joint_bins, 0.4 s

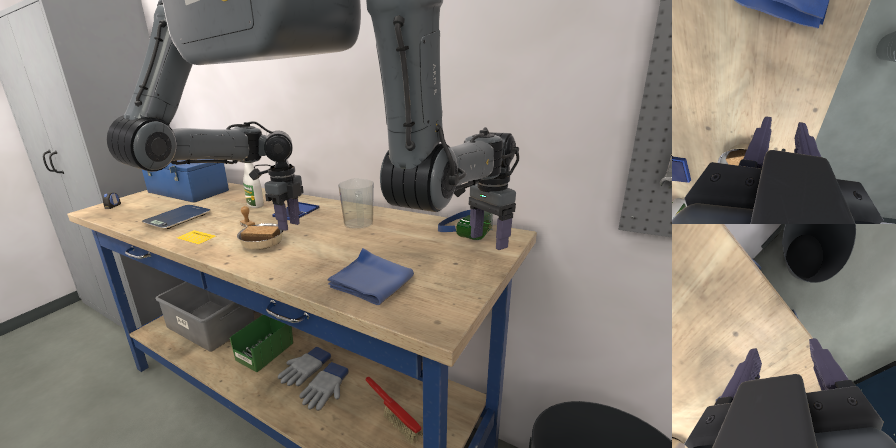R joints 1 -1 -10 88 1 -90 28, 432 -174 118, -1 0 -100, -32 -95 0, 70. L joints -39 -4 16 123 -52 -80 -44, 180 268 137, 0 0 -100, -98 -18 0, 35. Torso joints 757. Base. Camera -403 -594 528, 61 70 -37, 73 -68 -8

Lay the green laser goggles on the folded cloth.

128 128 128 128 128 128 128 190 128 128 128 128 128 128 128 96 128 134 128 164
